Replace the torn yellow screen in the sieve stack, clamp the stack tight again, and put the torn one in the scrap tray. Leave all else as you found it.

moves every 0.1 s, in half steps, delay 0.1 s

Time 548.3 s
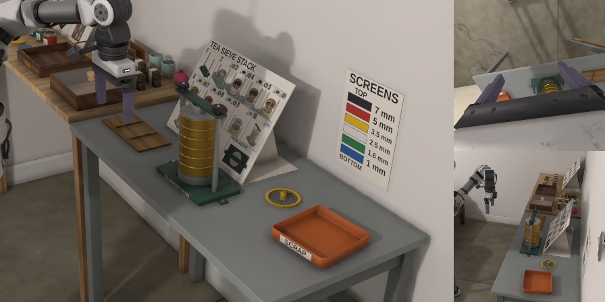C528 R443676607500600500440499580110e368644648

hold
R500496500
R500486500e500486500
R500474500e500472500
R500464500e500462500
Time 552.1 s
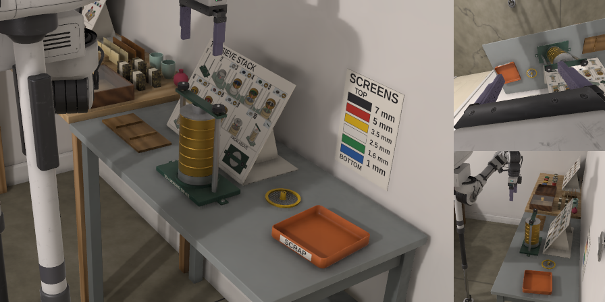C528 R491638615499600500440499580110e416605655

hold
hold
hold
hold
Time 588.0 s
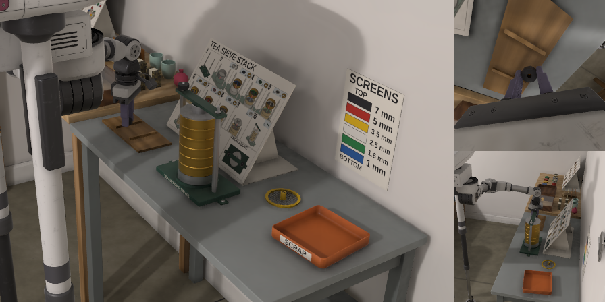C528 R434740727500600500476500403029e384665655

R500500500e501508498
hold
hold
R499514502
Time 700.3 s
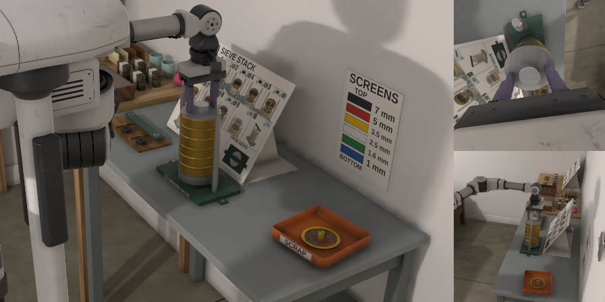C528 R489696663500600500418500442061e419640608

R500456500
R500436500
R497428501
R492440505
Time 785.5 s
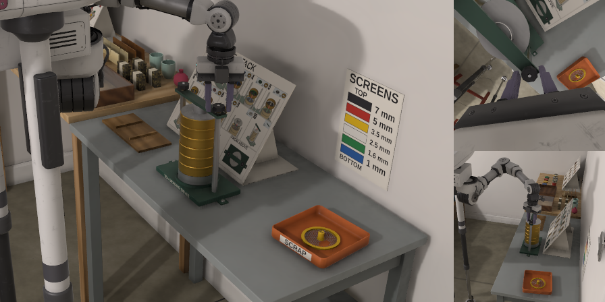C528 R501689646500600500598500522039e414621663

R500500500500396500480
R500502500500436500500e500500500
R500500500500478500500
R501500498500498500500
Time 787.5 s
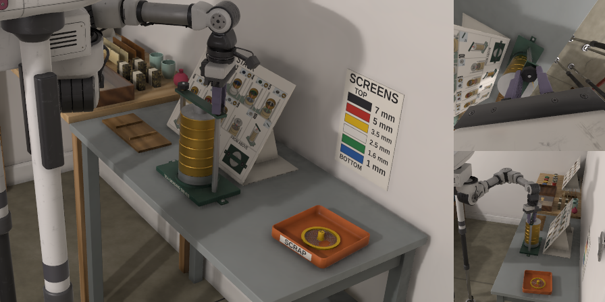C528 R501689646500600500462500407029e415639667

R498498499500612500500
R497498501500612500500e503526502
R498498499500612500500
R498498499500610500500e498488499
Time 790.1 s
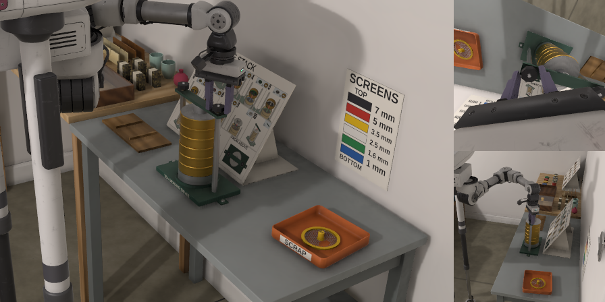C528 R501689646500600500405500532039e415637666

R500498500500388500500
R500500500500388500500
R500500500500386500500
R500500500500386500500
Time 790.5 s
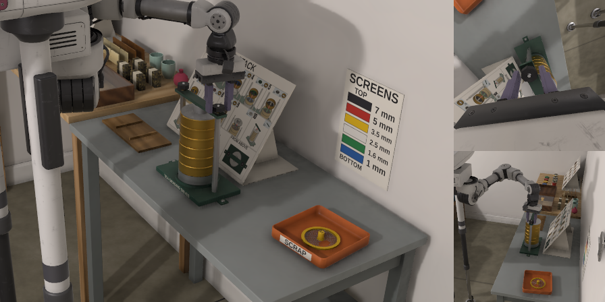C528 R501689646500600500414500449039e414631665

R500500500500386500500
R500500500500388500500
R500498500500388500500
R500500500500386500500
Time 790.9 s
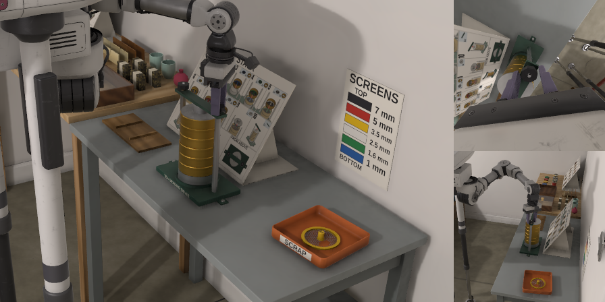C528 R501689646500600500482500402039e414625664

R500500500500386500500e499490497
R500500500500388500500e500498500
R500500500500388500500e499490497
R500500500500386500500e500502500
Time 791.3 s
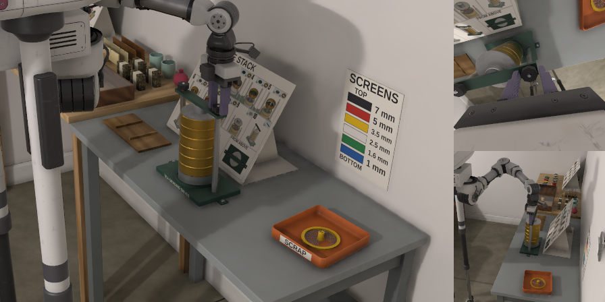C528 R501689646500600500563500422039e414621663

R500500500500386500500e500502500
R500500500500394500478e501498498
R500500500500434500500
hold
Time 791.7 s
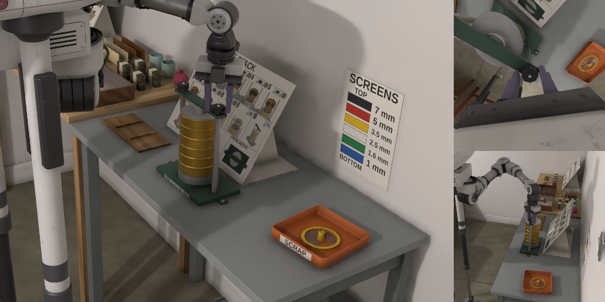C528 R501689646500600500600500494039e414620662

hold
hold
hold
R499500502499508502500
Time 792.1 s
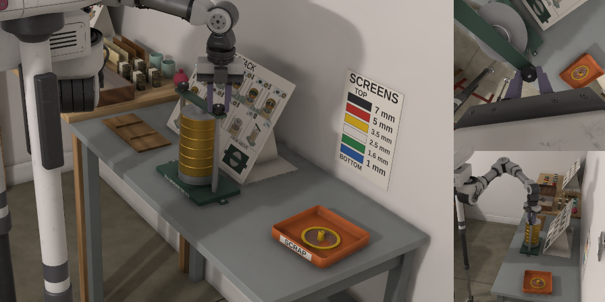C528 R501689646500600500600500504029e414620662

R499500502500548500500e500520507
R499500502500592500500
R500500500500614500500
R500500500500618500500
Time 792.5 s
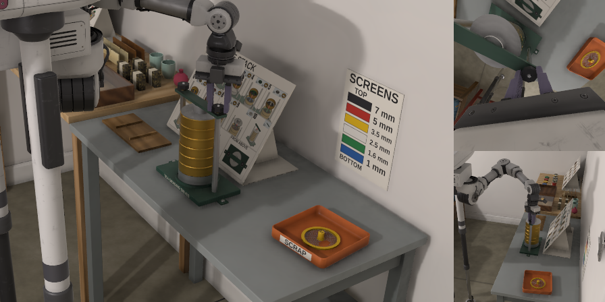C528 R501689646500600500595500469029e414624664

R499500502500616500500
R499500502501616498500e500536507
R497500501501618498500
R498500499500618500500
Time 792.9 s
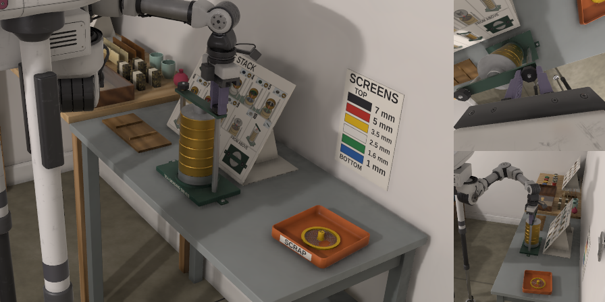C528 R501689646500600500536500407029e414631665

R498500499500616500500
R500500500500616500500
R497500501500618500500
R497500501498618499500
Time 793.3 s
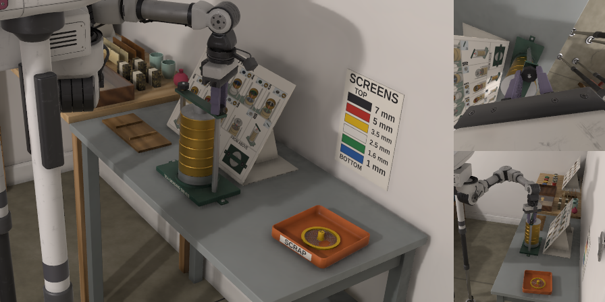C528 R501689646500600500451500413029e415636666

R498500499498616499500
R498498499498612499500e503524502
R498498499498592499500
R498498499498566499500
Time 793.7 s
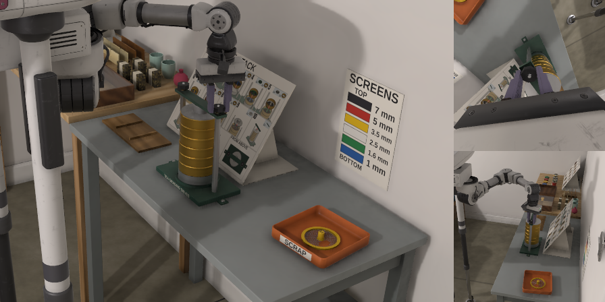C528 R501689646500600500402500481029e415641667

R498498499498534499500
R498498499498512499500
hold
hold
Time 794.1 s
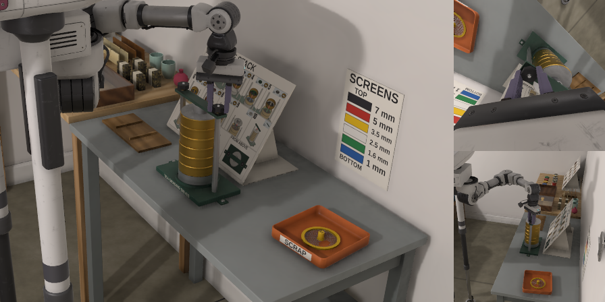C528 R501689646499600500401499512029e416642667

R498498499498512499500
R498498499498524499500
R498498499498528499500
R498498499498528499500
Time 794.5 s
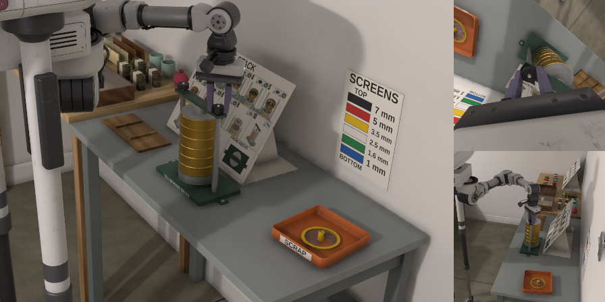C528 R501689646499600500402499520029e416643667

R498498499498530499500
R498498499498530499500
R498498499498530499500
R498498499498528499500
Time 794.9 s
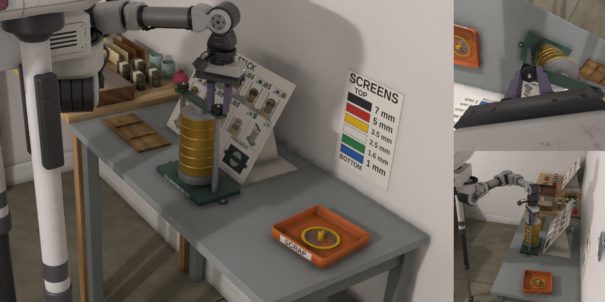C528 R501689646500600500408499540029e416644667

R498498499498520499500
hold
hold
R498498499498504499521
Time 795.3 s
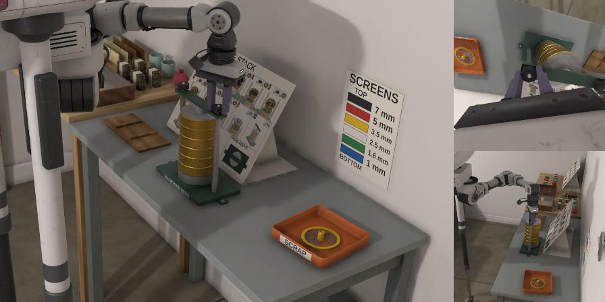C528 R501689646500600501414499551029e416644667

hold
hold
R500500500
hold
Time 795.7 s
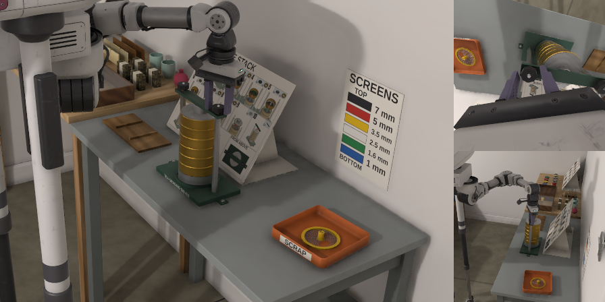C528 R501689646500600500415500552049e416644667

hold
hold
hold
R500484500e497474498
R500466500e496450495
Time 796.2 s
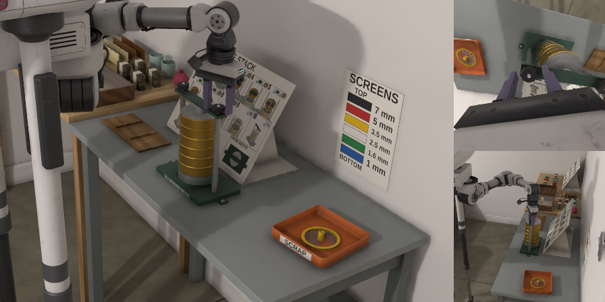C528 R501689646500600500415500552050e415644667

R499452502e499452494
R500442500500500500540
R497430498500500500540
R492420495500500500540e492428483
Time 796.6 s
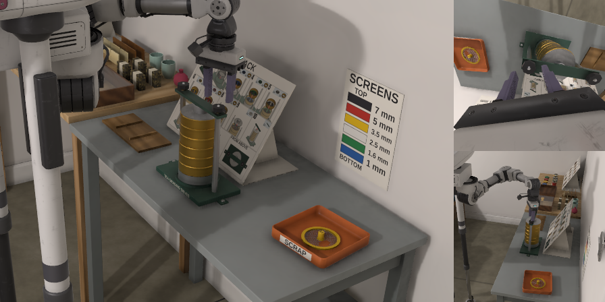C528 R501679646500600500415500552050e415635666

R485422490500500500540e482424479
R478432486500500500540
R480452487499500502540
R485470490499500502533
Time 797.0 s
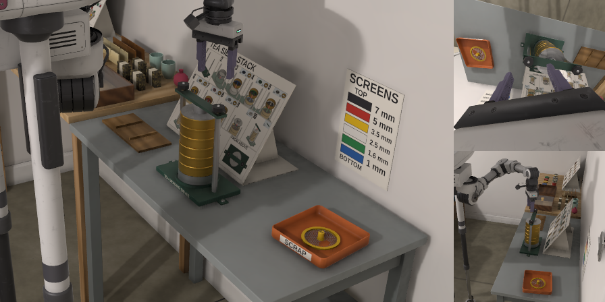C528 R498663644500600500415500552077e412622663

R493486493
hold
R500500500
hold
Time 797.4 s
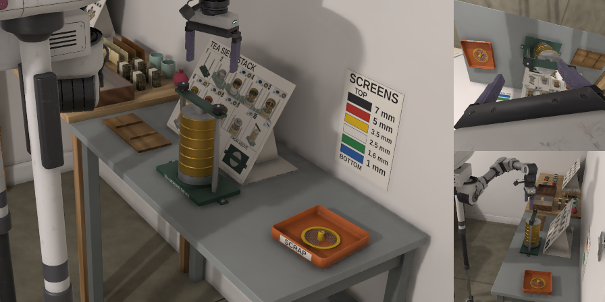C528 R496659642500600500415500552110e411620662

hold
hold
hold
hold
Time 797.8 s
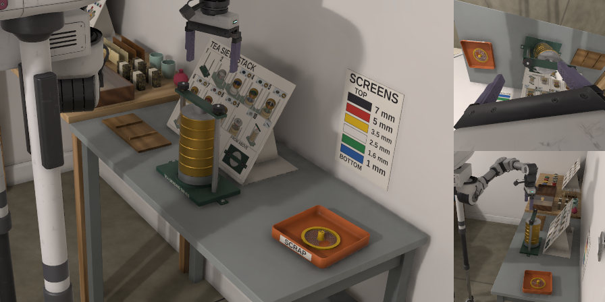C528 R496659642500600500415500552110e411620662

hold
hold
hold
hold
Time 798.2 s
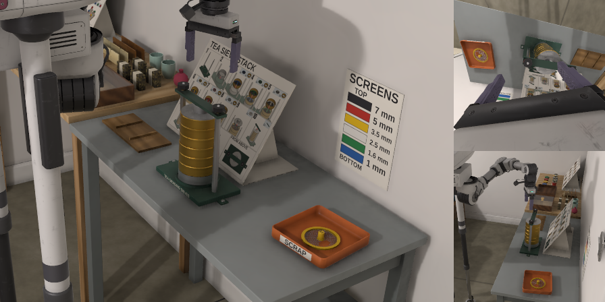C528 R496659642500600500415500552110e411620662

done
